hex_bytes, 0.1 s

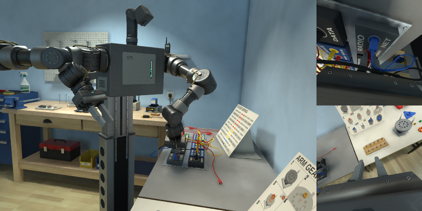R -172 181 740, 64 70 -32, -44 0 -90, 32. L 116 459 1194, 13 82 56, -98 1 21, 11. Base. Camera 513, 1 16 99, 100 -3 0

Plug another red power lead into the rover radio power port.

800800800800800800B47811800818800800800FEE800800800
